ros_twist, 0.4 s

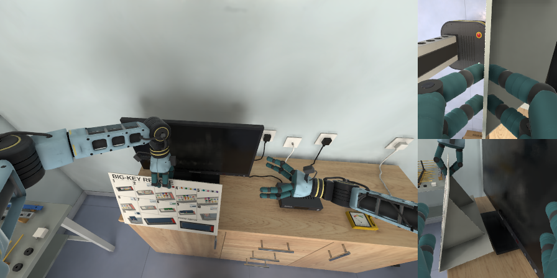R 475 -162 1109, 27 95 -17, 96 -28 0, 112, tips 19 -66 131, 19 66 131, -19 67 131, -19 -66 131. L 436 201 1067, -27 0 -96, 96 1 -27, 0, tips 18 5 129, 19 -8 130, -19 -9 129, -19 4 130. Base. Head 6 46. Camera 135 8 1631, 69 7 -72, 10 -99 0

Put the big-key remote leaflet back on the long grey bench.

right_twist: {linear: {x: 0.000, y: 0.000, z: 0.000}, angular: {x: 0.00, y: 0.00, z: 0.00}}
right_gripper: {position: 0.112}
right_thumb: {thumb_x: 0.000, thumb_y: 0.000, thumb_z: 0.000}
right_index: {index_x: 0.000, index_y: 0.000, index_z: 0.000}
right_middle: {middle_x: 0.000, middle_y: 0.000, middle_z: 0.000}
right_ring: {ring_x: 0.000, ring_y: 0.000, ring_z: 0.000}
left_twist: {linear: {x: -0.023, y: -0.002, z: 0.010}, angular: {x: 0.00, y: 0.00, z: 0.00}}
left_gripper: {position: 0.000}
left_thumb: {thumb_x: 0.000, thumb_y: 0.000, thumb_z: 0.000}
left_index: {index_x: 0.000, index_y: 0.000, index_z: 0.000}
left_middle: {middle_x: 0.000, middle_y: 0.000, middle_z: 0.000}
left_ring: {ring_x: 0.000, ring_y: 0.000, ring_z: 0.000}
cmd_vel: {linear: {x: 0.000, y: 0.000}, angular: {z: 0.000}}
head: {pan: 0.00, tilt: 0.00}
